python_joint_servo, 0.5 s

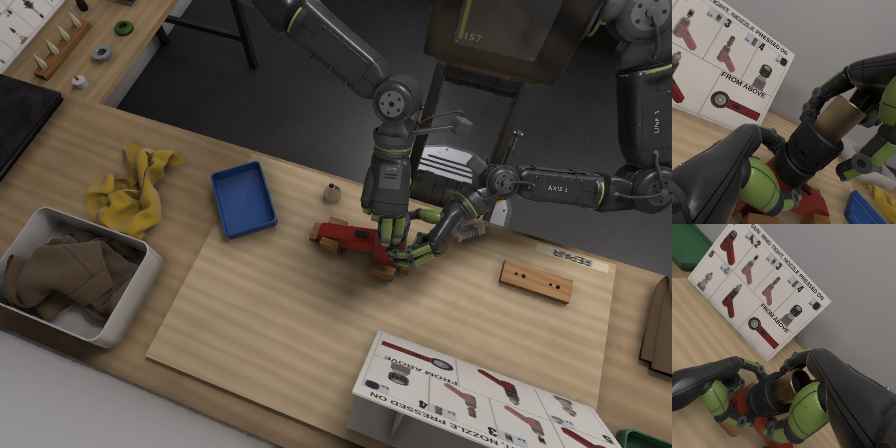R joints 117 33 -115 114 -110 58 -105, 493 -78 208, 0 0 -100, 97 23 0, 68, tips 15 4 124, 24 88 125, 7 87 125, -10 41 58, -22 40 53. L joints 41 29 -69 112 -7 -44 136, 491 -69 129, 25 -90 -34, -96 -27 0, 52, tips 16 -15 124, 24 -82 125, 7 -84 125, -10 -43 56, -22 -42 51. Torso joints 407. Camera 857 -14 962, -38 -19 -91, -36 93 -4
right.servo_j([2.047, 0.583, -2.012, 1.982, -1.923, 1.017, -1.825])
right.gripper.move(0.068)
right.move_thumb(0.015, 0.004, 0.124)
right.move_index(0.024, 0.088, 0.125)
right.move_middle(0.007, 0.087, 0.125)
right.move_ring(-0.010, 0.041, 0.058)
right.move_little(-0.022, 0.040, 0.053)
left.servo_j([0.709, 0.505, -1.202, 1.960, -0.125, -0.762, 2.368])
left.gripper.move(0.052)
left.move_thumb(0.016, -0.015, 0.124)
left.move_index(0.024, -0.082, 0.125)
left.move_middle(0.007, -0.084, 0.125)
left.move_ring(-0.010, -0.043, 0.056)
left.move_little(-0.022, -0.042, 0.051)
torso.move(0.407)

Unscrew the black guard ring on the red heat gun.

right.servo_j([2.058, 0.449, -2.008, 1.954, -1.906, 1.276, -1.392])
right.gripper.move(0.067)
right.move_thumb(0.015, 0.006, 0.124)
right.move_middle(0.007, 0.089, 0.125)
right.move_ring(-0.010, 0.042, 0.064)
right.move_little(-0.021, 0.039, 0.059)
left.servo_j([0.708, 0.506, -1.202, 1.962, -0.126, -0.761, 2.368])
left.gripper.move(0.038)
left.move_thumb(0.017, -0.036, 0.120)
left.move_index(0.023, -0.072, 0.124)
left.move_middle(0.007, -0.074, 0.123)
left.move_ring(-0.011, -0.042, 0.056)
left.move_little(-0.021, -0.041, 0.051)
